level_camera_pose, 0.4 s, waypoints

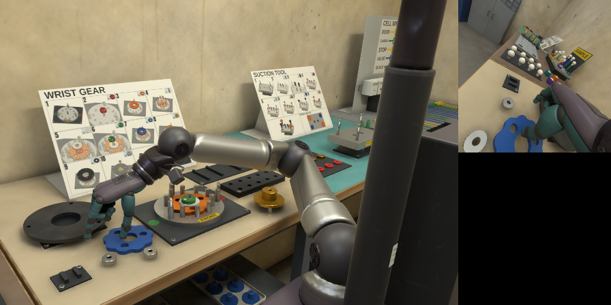R -237 450 717, -21 97 -11, -86 -24 -45, 39, tips 15 10 127, 15 83 128, 7 43 72, -10 41 64, -21 39 58. Base. Camera 1338, 2 34 94, 100 -5 0
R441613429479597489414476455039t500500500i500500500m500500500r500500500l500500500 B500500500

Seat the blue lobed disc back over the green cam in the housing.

R443611433488599495408487463047t500489498i500511498m500500503r500500502l500500502
